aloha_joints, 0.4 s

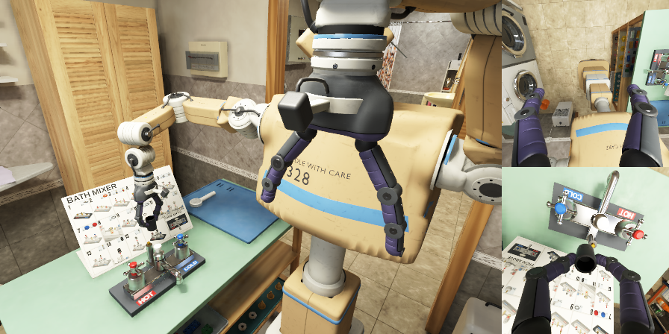R joints 37 91 -49 110 -78 -3 94, 243 -530 211, 0 0 -100, 96 26 0, 24, tips 0 -20 145, 0 20 145. L joints 159 -9 -146 72 -48 83 -103, 389 121 590, 1 0 -100, 0 -100 0, 126, tips 0 75 146, 0 -74 147. Torso joints 668. Base. Camera 639 219 759, -71 -57 -40, -63 78 1
[2.777, -0.152, -2.548, 1.250, -0.840, 1.449, -1.805, 1.00, 0.000, 0.075, 0.146, 0.000, -0.074, 0.147, 0.645, 1.586, -0.849, 1.924, -1.367, -0.060, 1.640, 0.19, 0.000, -0.020, 0.145, 0.000, 0.020, 0.145, 0.668, 0.000, 0.000, 0.000]

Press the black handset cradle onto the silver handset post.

[2.786, -0.146, -2.540, 1.261, -0.845, 1.445, -1.804, 1.00, 0.000, 0.075, 0.146, 0.000, -0.074, 0.147, 0.641, 1.598, -0.853, 1.935, -1.356, -0.057, 1.643, 0.07, 0.000, 0.005, 0.132, 0.000, -0.018, 0.125, 0.668, 0.020, 0.000, -0.001]
